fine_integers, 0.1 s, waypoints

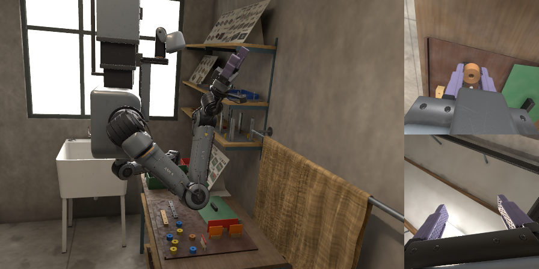R 394 -308 923, 26 -46 85, 53 80 27, 94. L 292 456 101, 0 -1 -100, 99 13 0, 31. Base. Camera 84 -1279 914, 20 95 -25, 98 -19 8
39444,-30773,92276,3998,3915,-5040,9400,29207,45596,10052,20711,23588,-87,3089,0,0,0

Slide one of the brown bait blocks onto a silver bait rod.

39452,-30763,92310,3952,3899,-5065,9400,26769,59309,11052,20725,23629,-14,2093,1,-1,0
